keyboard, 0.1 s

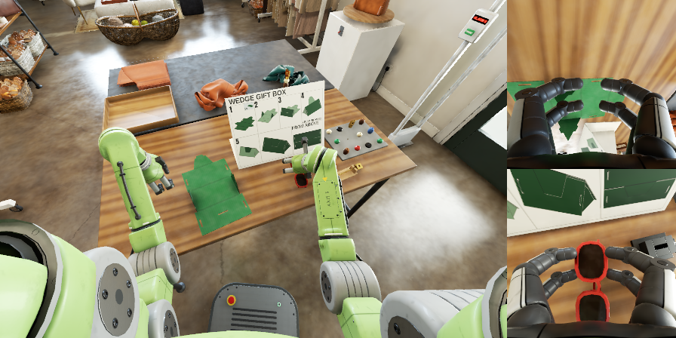R 175 664 488, -8 83 56, 99 0 14, 36, tips 18 -26 131, 18 26 131, -18 29 131, -18 -29 132. L -319 617 387, 5 98 22, -45 -17 87, 22, tips 18 19 130, 18 -19 130, -18 -19 131, -18 19 130. Base. Camera 736, 0 82 58, 100 0 0

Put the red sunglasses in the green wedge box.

R> a1 r15 s2 k1 e2
